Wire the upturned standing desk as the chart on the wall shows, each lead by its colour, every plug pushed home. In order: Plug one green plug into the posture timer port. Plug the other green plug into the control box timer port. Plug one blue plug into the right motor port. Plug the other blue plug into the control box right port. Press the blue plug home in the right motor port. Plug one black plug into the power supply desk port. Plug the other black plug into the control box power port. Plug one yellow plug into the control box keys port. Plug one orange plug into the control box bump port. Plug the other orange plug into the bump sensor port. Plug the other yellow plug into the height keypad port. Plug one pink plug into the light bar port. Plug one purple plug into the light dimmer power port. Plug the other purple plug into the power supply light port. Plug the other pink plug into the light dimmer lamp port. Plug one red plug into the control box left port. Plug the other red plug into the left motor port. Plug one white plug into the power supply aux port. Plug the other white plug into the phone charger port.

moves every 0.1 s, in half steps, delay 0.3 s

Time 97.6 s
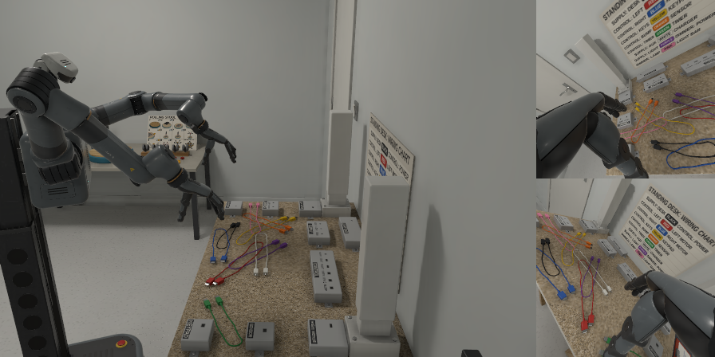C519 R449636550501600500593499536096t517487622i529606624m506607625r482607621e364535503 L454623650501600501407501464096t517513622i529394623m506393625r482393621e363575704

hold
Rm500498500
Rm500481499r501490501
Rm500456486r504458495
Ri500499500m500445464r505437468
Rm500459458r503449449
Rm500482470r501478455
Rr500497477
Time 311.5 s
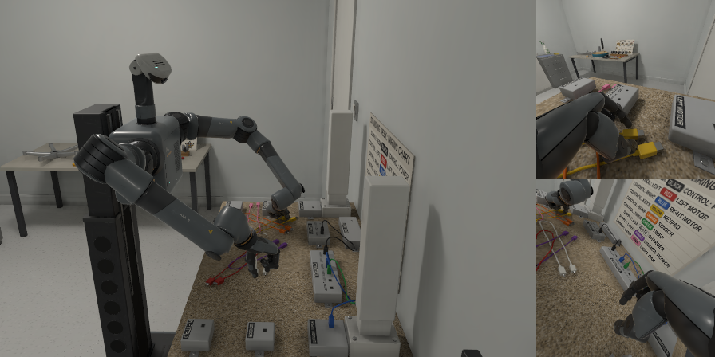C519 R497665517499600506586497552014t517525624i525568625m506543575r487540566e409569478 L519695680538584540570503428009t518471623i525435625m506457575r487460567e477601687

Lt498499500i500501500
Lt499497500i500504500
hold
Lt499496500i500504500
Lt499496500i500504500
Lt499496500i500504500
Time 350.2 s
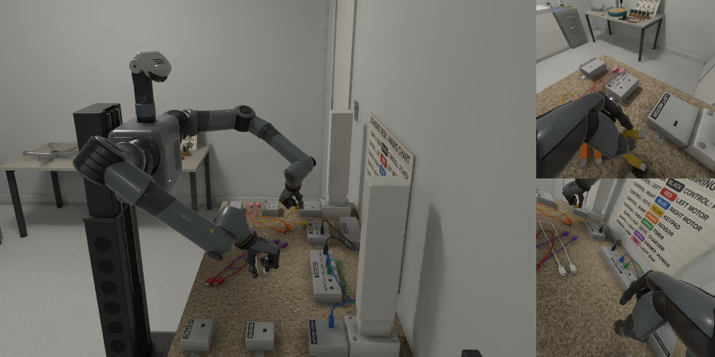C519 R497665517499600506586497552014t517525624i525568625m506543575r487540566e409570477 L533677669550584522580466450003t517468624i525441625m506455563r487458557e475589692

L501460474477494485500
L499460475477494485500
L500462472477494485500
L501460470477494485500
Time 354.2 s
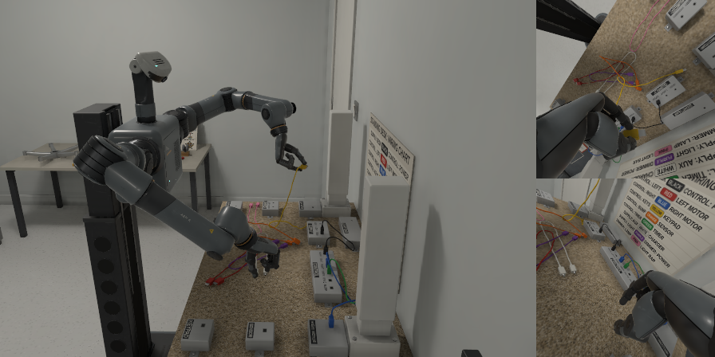C519 R497665517499600506586498552014t517525624i525568625m506543575r487540566e409569477 L531621627581552474557421522004t518468624i525442625m506455563r486457557e459573709

hold
hold
hold
hold
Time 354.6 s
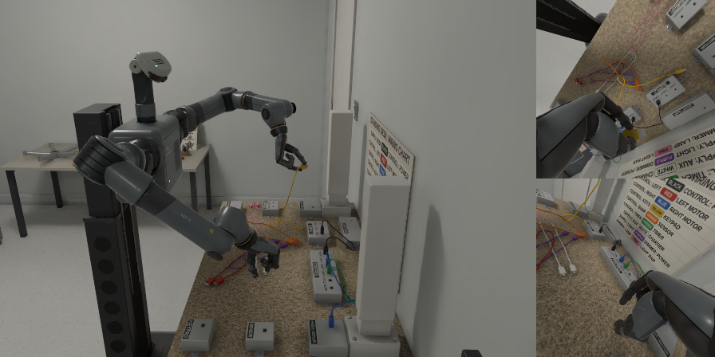C519 R497665517499600506586498552014t517525624i525568625m506543575r487540566e409569477 L531621627581552474557421522004t518468624i525442625m506455563r486457557e459573709

hold
hold
hold
hold
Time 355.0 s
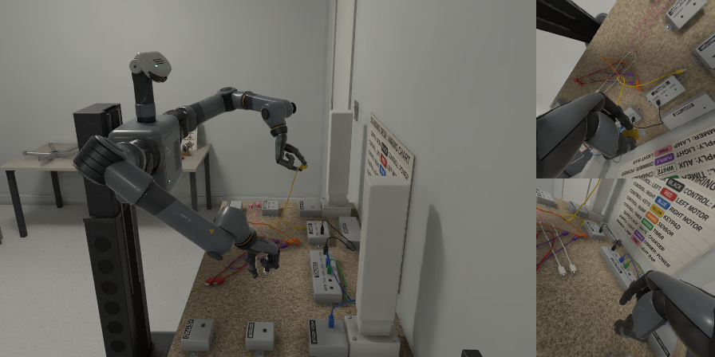C519 R497665517499600506586498552014t517525624i525568625m506543575r487540566e409569477 L531621627581552474557421522004t518468624i525442625m506455563r486457557e459573709

hold
hold
hold
hold
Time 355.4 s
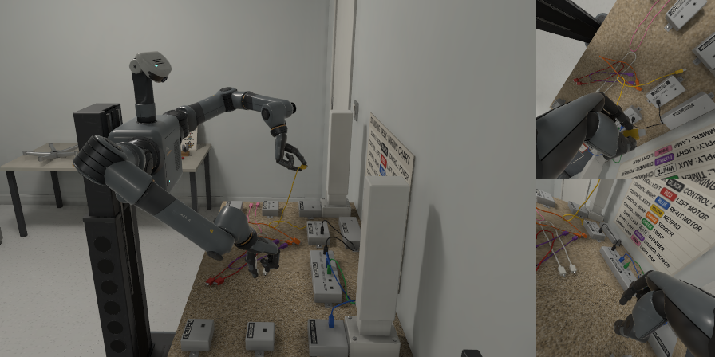C519 R497665517499600506586498552014t517525624i525568625m506543575r487540566e409569477 L531621627581552474557421522004t518468624i525442625m506455563r486457557e459573709

hold
hold
hold
hold
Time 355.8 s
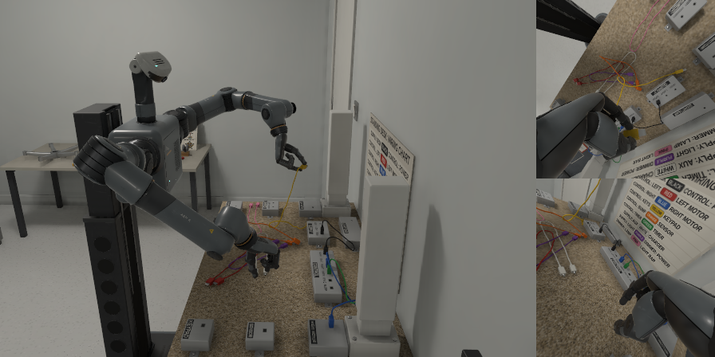C519 R497665517499600506586498552014t517525624i525568625m506543575r487540566e409569477 L531621627581552474557421522004t518468624i525442625m506455563r486457557e459573709

hold
hold
hold
hold
hold
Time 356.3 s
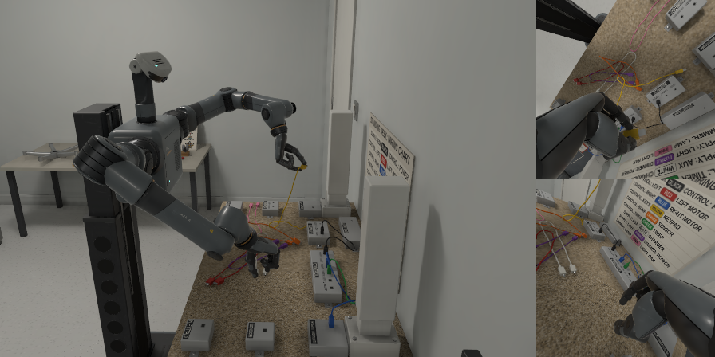C519 R497665517499600506586498552014t517525624i525568625m506543575r487540566e409569477 L531621627581552474557421522004t518468624i525442625m506455563r486457557e459573709

hold
hold
hold
hold
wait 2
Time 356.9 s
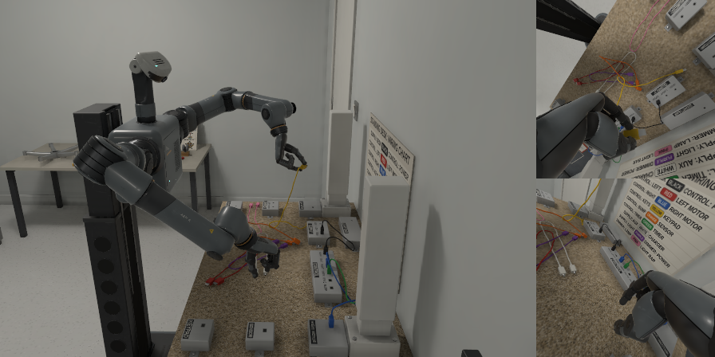C519 R497665517499600506586498552014t517525624i525568625m506543575r487540566e409569477 L531621627581552474557421522004t518468624i525442625m506455563r486457557e459573709

hold
hold
hold
hold
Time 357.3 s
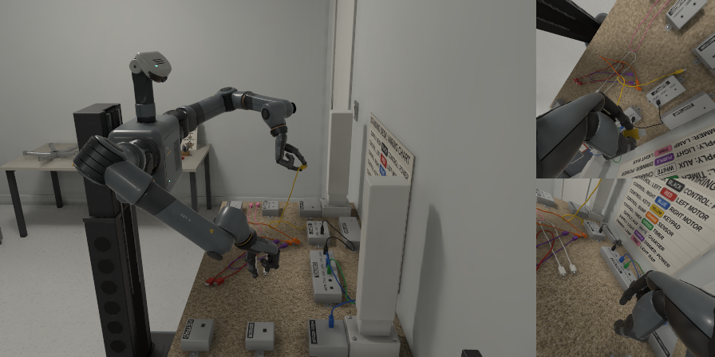C519 R497665517499600506586498552014t517525624i525568625m506543575r487540566e409569477 L531621627581552474557421522004t518468624i525442625m506455563r486457557e459573709

hold
hold
hold
hold
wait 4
